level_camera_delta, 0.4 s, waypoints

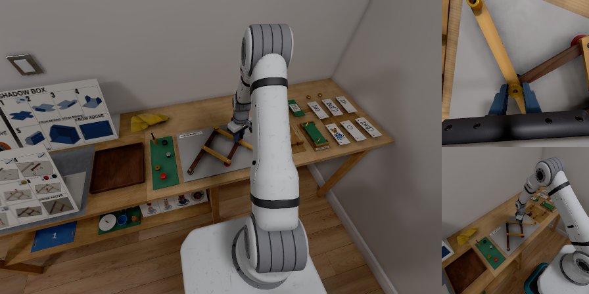R 87 748 619, 1 100 0, -79 1 -61, 24. Base. Head -14 53. Camera 803, 0 80 60, 100 0 0

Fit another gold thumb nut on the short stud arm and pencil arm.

R500500500500499500514 B500500500
